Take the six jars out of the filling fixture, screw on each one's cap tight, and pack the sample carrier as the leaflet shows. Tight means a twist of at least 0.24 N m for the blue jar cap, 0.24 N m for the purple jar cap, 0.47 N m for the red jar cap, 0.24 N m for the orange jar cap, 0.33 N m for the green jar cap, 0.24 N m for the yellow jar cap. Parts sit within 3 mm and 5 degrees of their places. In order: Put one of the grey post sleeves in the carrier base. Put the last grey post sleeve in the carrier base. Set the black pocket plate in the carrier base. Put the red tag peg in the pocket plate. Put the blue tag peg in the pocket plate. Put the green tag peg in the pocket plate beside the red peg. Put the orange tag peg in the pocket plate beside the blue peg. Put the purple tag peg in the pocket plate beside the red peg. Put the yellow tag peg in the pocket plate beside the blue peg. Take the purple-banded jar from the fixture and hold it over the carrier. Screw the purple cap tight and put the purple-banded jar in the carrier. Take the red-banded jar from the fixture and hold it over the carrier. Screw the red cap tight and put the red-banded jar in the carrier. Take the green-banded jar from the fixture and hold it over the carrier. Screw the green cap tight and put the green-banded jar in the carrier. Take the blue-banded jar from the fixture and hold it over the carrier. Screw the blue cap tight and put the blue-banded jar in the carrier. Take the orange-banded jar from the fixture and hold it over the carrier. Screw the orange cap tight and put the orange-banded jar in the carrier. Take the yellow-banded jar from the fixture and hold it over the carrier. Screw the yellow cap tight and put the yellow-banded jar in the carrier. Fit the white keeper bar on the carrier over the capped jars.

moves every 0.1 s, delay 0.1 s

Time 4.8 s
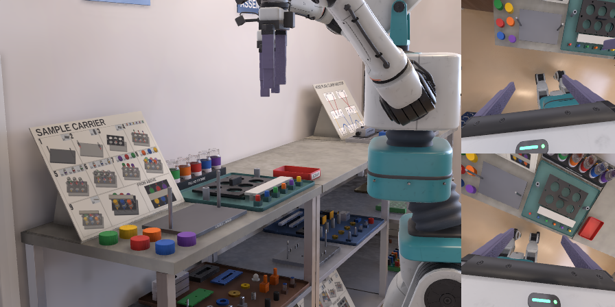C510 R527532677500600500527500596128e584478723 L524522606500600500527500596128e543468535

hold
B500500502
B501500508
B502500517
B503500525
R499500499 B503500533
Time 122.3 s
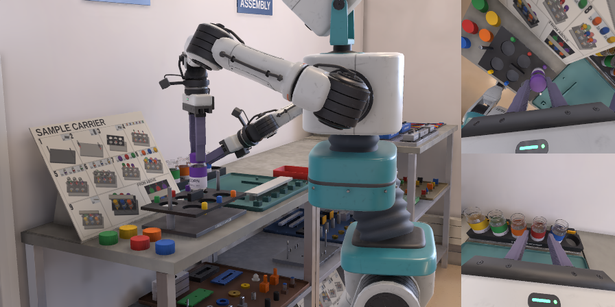C510 R475592739425550544551500586051e589527734 L476573651500600500468500595042e488499578

L500499500500499500500
hold
hold
hold
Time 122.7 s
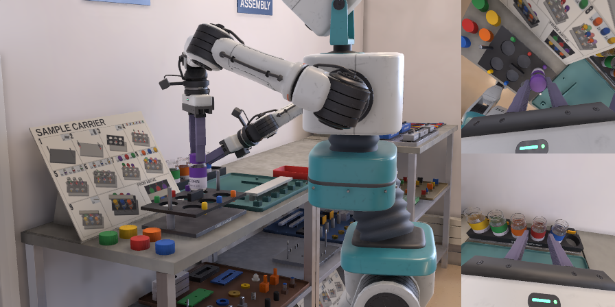C510 R475592739425550544551500586051e589527734 L476573651500600500467500594042e488499578

L501500500
L501501500
L501503500
L500505499
L500505499
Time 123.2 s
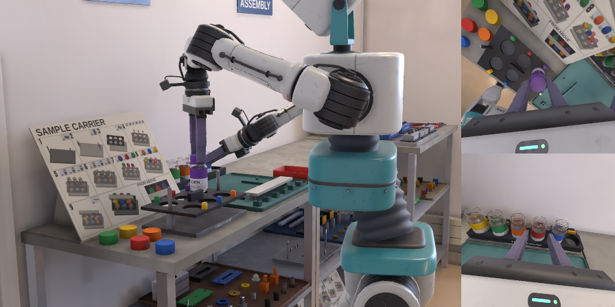C510 R475592739425550544551500586051e589527734 L476574651500600500467500595042e488499578

L500505500
L500505500
L500504500
hold
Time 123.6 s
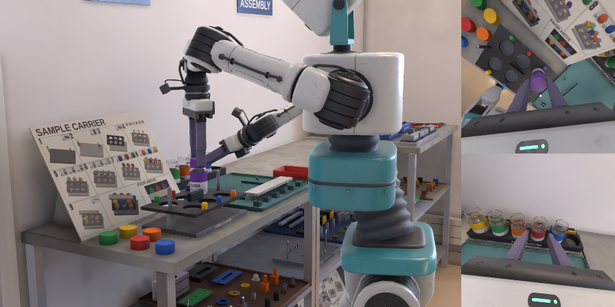C510 R475592739425550544551500586051e589527734 L476577651500600500467500595042e487500578

hold
R499501500 L500501500
R494505504 L500510500
R488508508 L500519500
R485510509 L500518501
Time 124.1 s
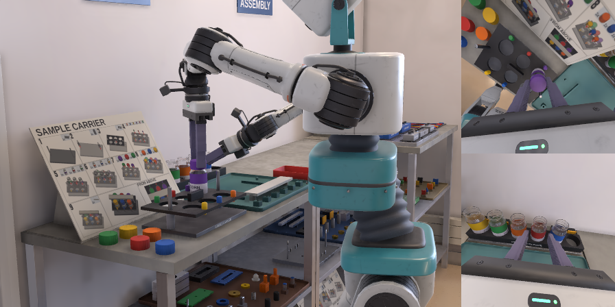C510 R474593740425550544551500586051e588527734 L476579651500600500467500595042e487501578

R486510508 L500513500500501500500
R487509507 L501510500e500502500
R487507506 L500509500e500501500
R493504505 L500505500
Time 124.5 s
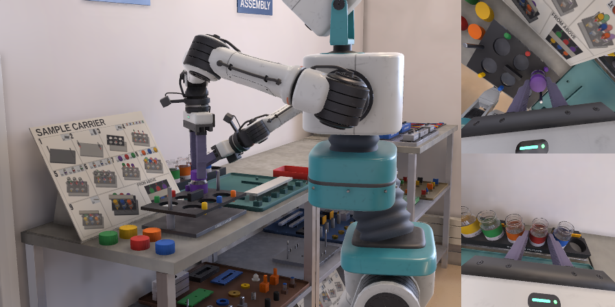C510 R468598743425550544551500586051e581528734 L476585651500600500468500595042e486504578

R498501502
hold
hold
R500500499500500500460 L500500500500500500511
R500500500500500500460
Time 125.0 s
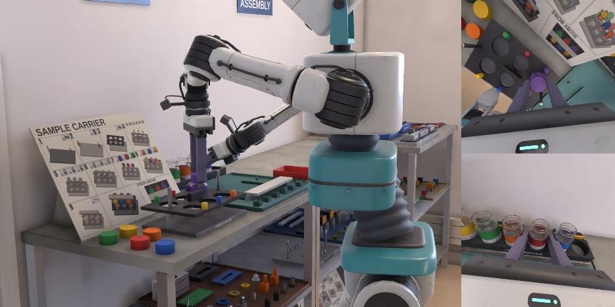C510 R466599744425550544551500586051e579528734 L476587651500600500468500595042e486505578

R500500500500500500460
R500500500500500500460
R500498500500500500490 L500498500
R500485500500500500490 L500487499
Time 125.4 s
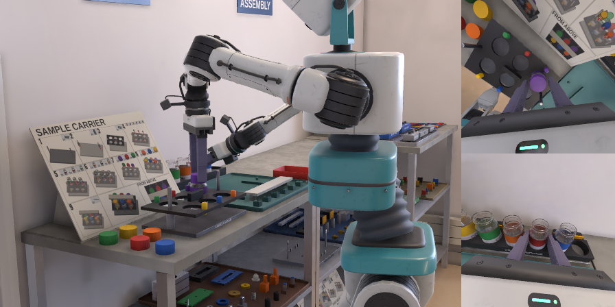C510 R466599744425550544551500586046e579528734 L476587651500600500468500595053e486505578

R502471499500500500490 L498476496500499500500
R514468492 L492477481500495500500
R526472482500499500500 L485485466500491500500e490484466
R526476468500494500500 L481492457500488500500e489485459
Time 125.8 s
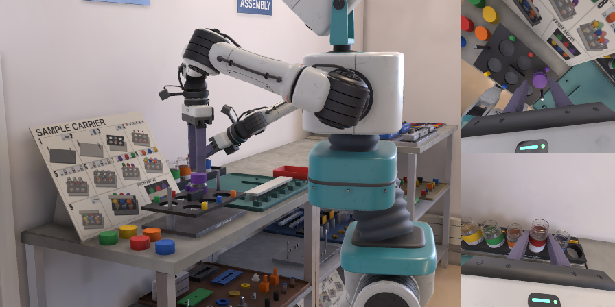C510 R470588742426551544551500586046e589526734 L474579646500600500463500593053e484499570

R519479456500489500500 L480497455500488500500e489490458
R508481448500485500500 L480499454500488499500e491493458
R499482444500482500500 L480499454500488499500
R495481442500480501500 L481499454499488500500
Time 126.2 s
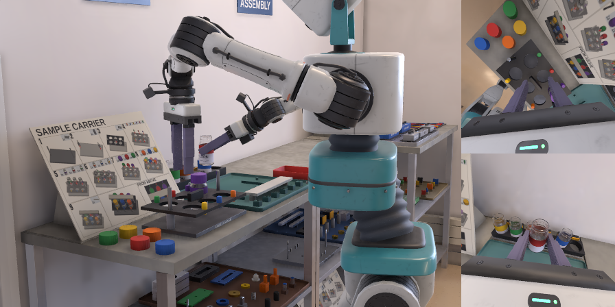C510 R477580725420551533538500592046e597526733 L466577629500600500449499586053e481496556

R495481442500479501500 L480499454499488500500
R496482442500479500500 L480500455499488500500e500497463
R496484441500479500500 L480502455499488500500e502498465
R497487440500479500500 L481508457500487500500e502502467
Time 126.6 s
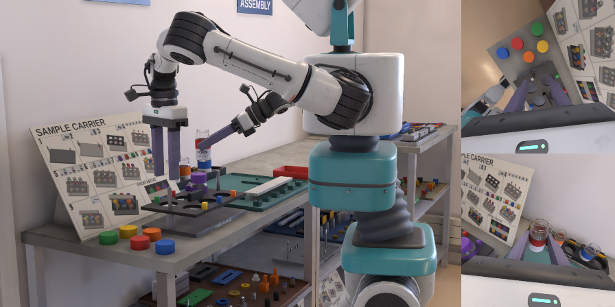C510 R475572700414550508509500600046e597526733 L457577609500600500434499575053e480494538

R497490440500479500500 L482517459500487500500e501507469
R497494439500479500500 L484526462499488500500e500511475
R498498440499479500500e472491501 L485532466499488500500e499514480
R499500440499479500500e468489500 L487534472500489500500e498516484
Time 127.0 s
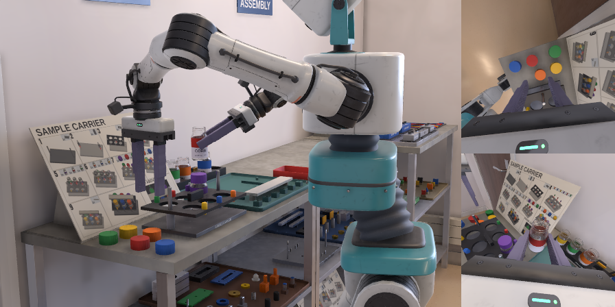C510 R474567671417551477474500596046e585523734 L449586589500600500420500560053e480499522

R499499442500479500500 L490532477500491500500e498515488
R500500452500483500500 L494528486500495500500e497512496
R500500465500487500500 L498523495500498500500
R501500482 L500514500
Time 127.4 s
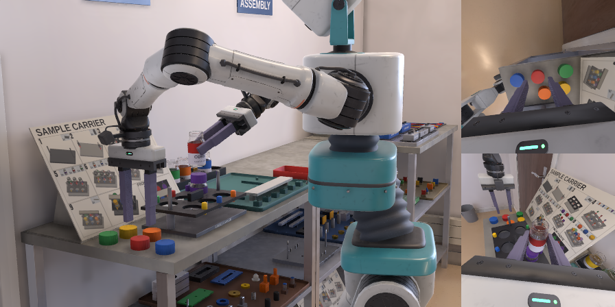C510 R473567650425551457450500587046e574519733 L445598581500600500414500551053e479503519

R501500495499498501500
hold
R500500501500500500500
hold
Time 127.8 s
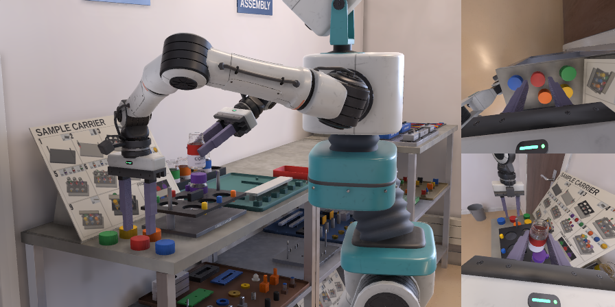C510 R474567645428550452445500583046e571519733 L445601581500600500414500550053e479505520

hold
hold
L500508499
L500516499e497513499
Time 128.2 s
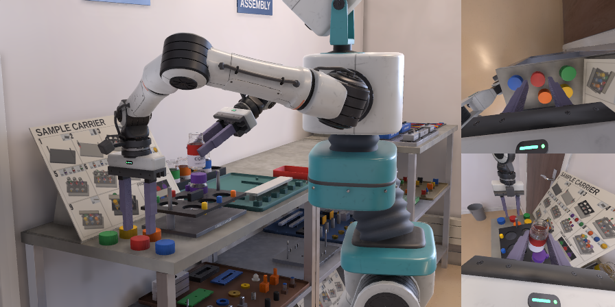C510 R474567645428550452445500583046e571519733 L445601581500600500414500550053e479505520

L500519499e496518499
L500516500e497515499
L500510500e499507499
hold
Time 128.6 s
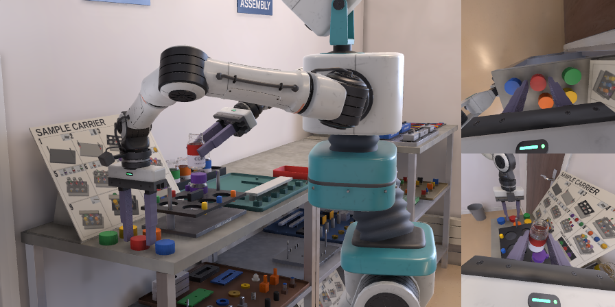C510 R474567645428550452445500583046e571519733 L445608580500600500414500550053e477511519

hold
hold
L500500500500500500460
L500500500500500500460
L500500500500500500460
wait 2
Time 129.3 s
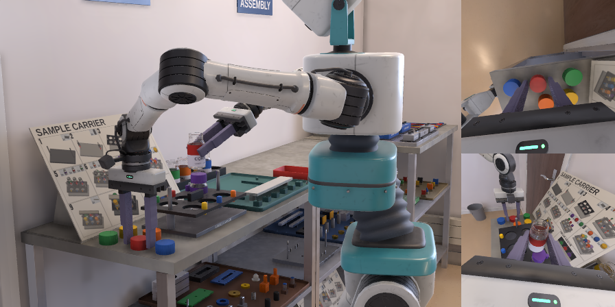C510 R474567645428550452445500583046e571519733 L445609580500600500414500550053e477511519

L500500500500500500490
L500498500500500500490
L501486501500500500490
L502472503
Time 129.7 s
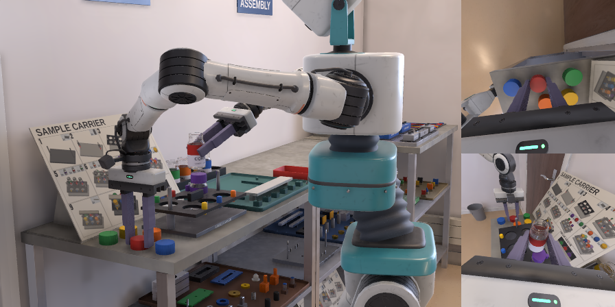C510 R474567645428550452445500583046e571519733 L445608580500600500414500550041e478510519

L505462510500497500500
L509459519499494500500e503478510
L512459526499493500500e502477517
L513460529500492500500e503478519
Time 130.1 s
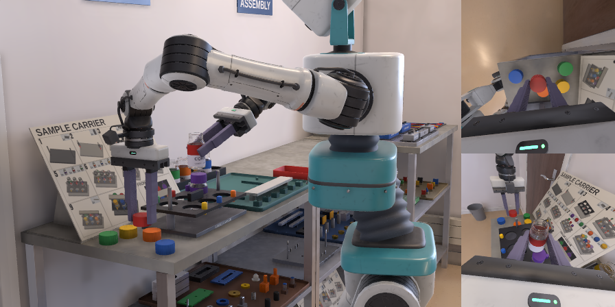C510 R474567645428550452445500583046e571519733 L448592586499600500411500545041e479502522

L514461530500492499500e503480521
L514462531500492499500e503481523
L515465534500492500500e504482526
L516468536500492500500e505483528
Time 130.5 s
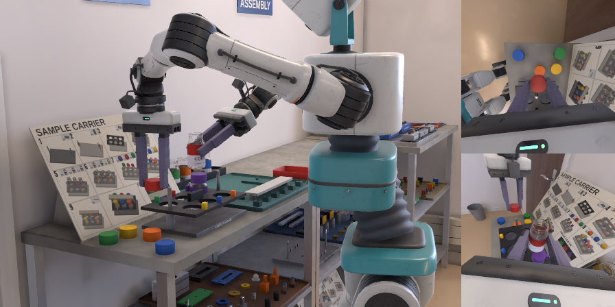C510 R474567645428550452445500583046e571519733 L453577598500600500406500535041e480495529

L517470537500492500500e506485530
L517470538501492500500e507485531
L518471538501492500500
L518470538500493500500
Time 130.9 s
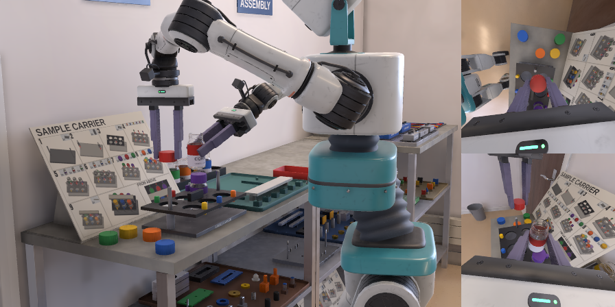C510 R474567645428550452445500583046e571519733 L461561616500600500402500522041e484486546

L518472539500492500500
L518475540500492500500
L519483542500492500500e516495540
L519491542501493500500e517498540
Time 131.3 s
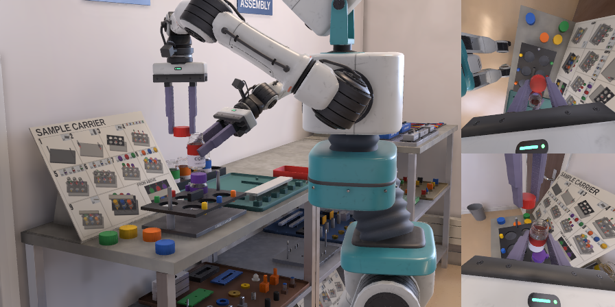C510 R474567645428550452445500583046e571519733 L469550633500600499401500510041e489483563

L515501533501494501500
L509508522501496501500
L504509510
L501506503
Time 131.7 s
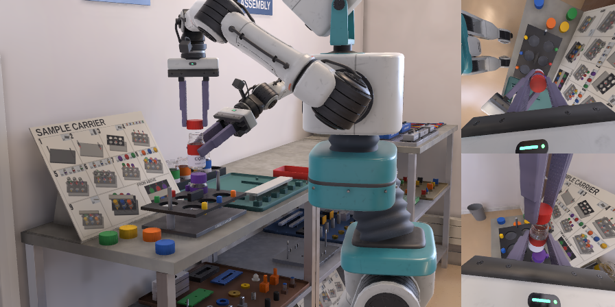C510 R474567645428550452445500583046e571519733 L475550645500600500400500503041e493484572

hold
hold
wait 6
L499501499
L499502499
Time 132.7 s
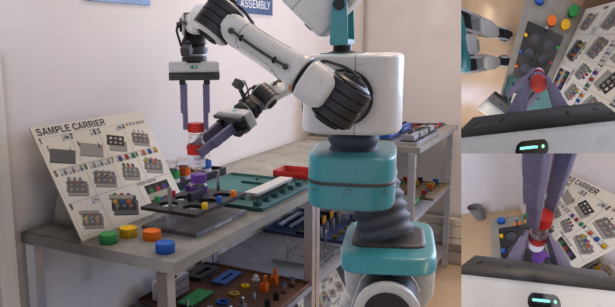C510 R474567645428550452445500583046e571519733 L475552646500600500400500503041e493485573

L500504500
L500506500
L500506500
L500505500
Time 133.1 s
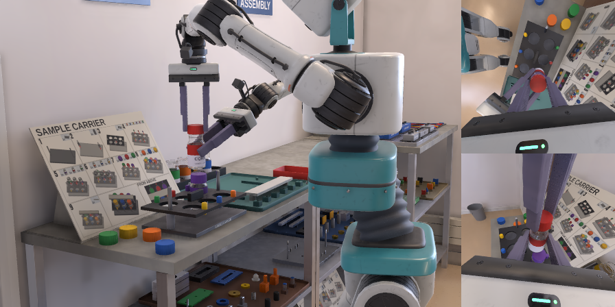C510 R474567645428550452445500583046e571519733 L475553646500600500400500503041e492486573

L500505500
L500506500
L500506500
L500505500
